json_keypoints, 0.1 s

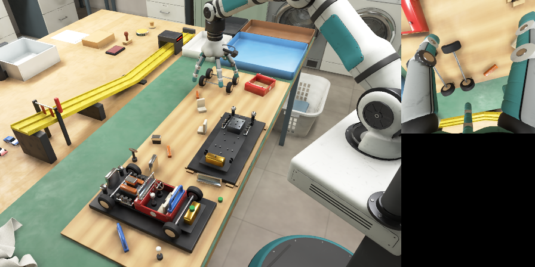R 723 -63 96, -1 0 -100, 75 66 -1, 158, tips 0 -91 147, 113 -37 129, 53 73 147, -53 73 146, -113 -37 129. Base. Camera -86 715 730, 57 -50 -65, -66 -75 0
{"arm": {"points": [724.3, -63.6, 216.3, 656.4, -122.1, 96.8, 790.0, -4.4, 95.9], "thumb": [0.0, -90.6, 146.8], "index": [112.6, -36.5, 129.2], "middle": [53.2, 72.9, 146.7], "ring": [-53.2, 72.9, 146.2], "little": [-113.1, -36.8, 128.9]}, "base": [0.0, 0.0, 0.000]}

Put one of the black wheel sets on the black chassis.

{"arm": {"points": [723.2, -62.9, 212.4, 656.0, -121.7, 92.6, 789.5, -3.8, 92.3], "thumb": [0.0, -89.7, 146.0], "index": [112.4, -36.2, 129.4], "middle": [52.8, 72.6, 146.1], "ring": [-52.9, 72.6, 146.2], "little": [-112.7, -36.9, 129.4]}}
